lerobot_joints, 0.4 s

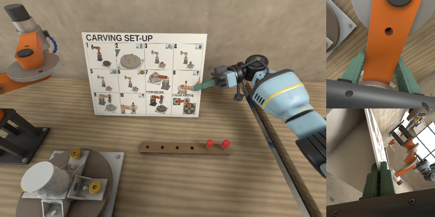R joints 88 27 -43 57 -59 86 -50, 614 -127 110, -14 94 -29, -87 2 50, 3. L joints 1 125 31 97 -60 84 -34, 487 418 239, 0 0 -100, 84 54 0, 49. Torso joints 351. Base. Head 0 50. Camera 209 1 467, 64 0 -77, 0 -100 0
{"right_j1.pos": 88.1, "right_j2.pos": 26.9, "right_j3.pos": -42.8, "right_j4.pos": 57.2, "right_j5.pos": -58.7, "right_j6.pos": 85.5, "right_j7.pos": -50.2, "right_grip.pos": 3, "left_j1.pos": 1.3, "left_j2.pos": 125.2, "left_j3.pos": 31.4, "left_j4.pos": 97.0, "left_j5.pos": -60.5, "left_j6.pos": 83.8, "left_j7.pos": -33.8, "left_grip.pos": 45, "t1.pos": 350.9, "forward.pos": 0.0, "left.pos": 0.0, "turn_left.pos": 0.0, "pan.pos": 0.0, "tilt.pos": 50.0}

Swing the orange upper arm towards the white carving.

{"right_j1.pos": 88.2, "right_j2.pos": 26.9, "right_j3.pos": -42.8, "right_j4.pos": 57.2, "right_j5.pos": -58.9, "right_j6.pos": 85.5, "right_j7.pos": -50.5, "right_grip.pos": 0, "left_j1.pos": 4.3, "left_j2.pos": 121.4, "left_j3.pos": 32.7, "left_j4.pos": 104.1, "left_j5.pos": -62.1, "left_j6.pos": 85.3, "left_j7.pos": -46.0, "left_grip.pos": 36, "t1.pos": 350.9, "forward.pos": -0.1, "left.pos": 0.0, "turn_left.pos": 0.0, "pan.pos": 0.1, "tilt.pos": 50.0}
